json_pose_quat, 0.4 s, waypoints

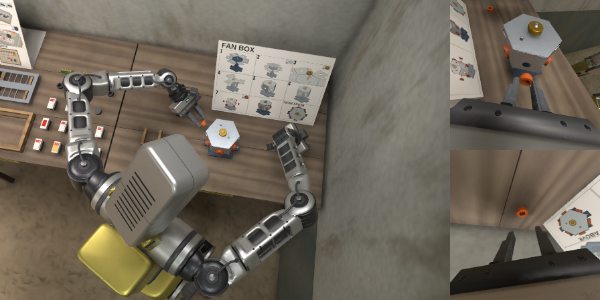R 646 -197 74, 54 -27 -80, 44 90 0, 42. L 456 154 98, -2 -73 -69, -100 3 1, 25. Base. Camera 54 -214 1353, 28 17 -95, 61 -79 4
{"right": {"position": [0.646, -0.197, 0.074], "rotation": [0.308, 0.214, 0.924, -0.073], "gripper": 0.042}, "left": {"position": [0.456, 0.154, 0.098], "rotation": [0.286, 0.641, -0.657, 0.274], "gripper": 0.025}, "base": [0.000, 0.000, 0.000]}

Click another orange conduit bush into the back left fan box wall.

{"right": {"position": [0.649, -0.197, 0.070], "rotation": [0.314, 0.209, 0.923, -0.072]}, "left": {"position": [0.460, 0.150, 0.098], "rotation": [0.285, 0.642, -0.656, 0.275], "gripper": 0.015}}
